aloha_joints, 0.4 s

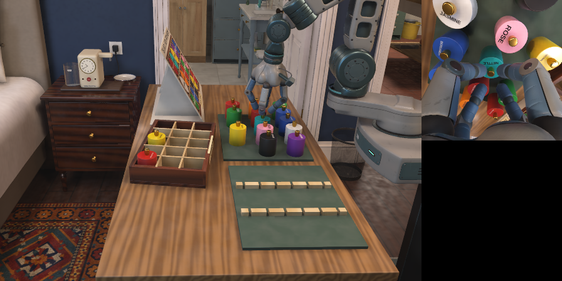R joints 27 -21 -11 143 11 42 6, 445 -146 108, 7 -14 -99, 94 -31 11, 30, tips 0 -25 158, 24 0 157, 0 24 157, -25 0 158. Torso joints 595. Base. Camera 684 1111 585, -5 -90 -43, -100 4 2
[0.466, -0.375, -0.190, 2.500, 0.188, 0.740, 0.097, 0.19, 0.000, -0.025, 0.158, 0.024, 0.000, 0.157, 0.000, 0.024, 0.157, -0.025, 0.000, 0.158, 0.595, 0.000, 0.000, 0.000]

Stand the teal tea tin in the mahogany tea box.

[0.467, -0.374, -0.179, 2.503, 0.187, 0.726, 0.096, 0.19, 0.000, -0.025, 0.158, 0.025, 0.000, 0.157, 0.000, 0.025, 0.158, -0.025, 0.000, 0.157, 0.595, 0.000, 0.000, 0.000]
